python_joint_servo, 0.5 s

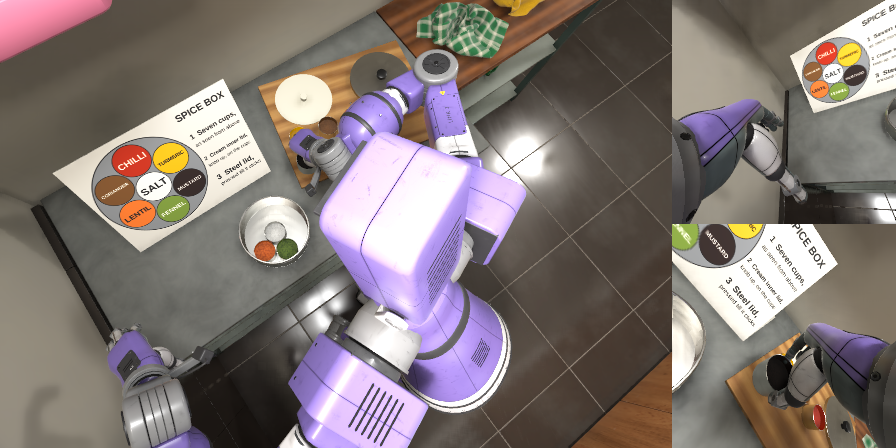R joints 102 59 -86 139 -141 99 -97, 428 -209 136, -3 -20 -98, 98 -18 0, 34, tips 15 12 124, 15 78 125, 6 45 63, -10 42 56. L joints 49 83 14 134 84 -93 42, 391 317 325, 0 0 -100, -100 0 0, 96, tips 15 12 123, 21 -106 124, 4 -106 125, -13 -107 122. Torso joints 406. Base. Camera 180 131 1060, 9 -24 -97, -84 -54 5
right.servo_j([1.780, 1.027, -1.508, 2.425, -2.462, 1.728, -1.690])
right.gripper.move(0.034)
right.move_thumb(0.015, 0.012, 0.124)
right.move_index(0.015, 0.078, 0.125)
right.move_middle(0.006, 0.045, 0.063)
right.move_ring(-0.010, 0.042, 0.056)
left.servo_j([0.849, 1.457, 0.249, 2.339, 1.464, -1.617, 0.735])
left.gripper.move(0.096)
left.move_thumb(0.015, 0.012, 0.123)
left.move_index(0.021, -0.106, 0.124)
left.move_middle(0.004, -0.106, 0.125)
left.move_ring(-0.013, -0.107, 0.122)
torso.move(0.406)
base.move(0.000, 0.000, 0.000)

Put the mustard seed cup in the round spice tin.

right.servo_j([1.938, 0.674, -1.676, 2.368, -2.234, 2.011, -1.138])
right.gripper.move(0.019)
right.move_thumb(0.016, 0.023, 0.123)
right.move_index(0.016, 0.067, 0.124)
left.servo_j([0.847, 1.449, 0.251, 2.340, 1.459, -1.623, 0.733])
torso.move(0.407)
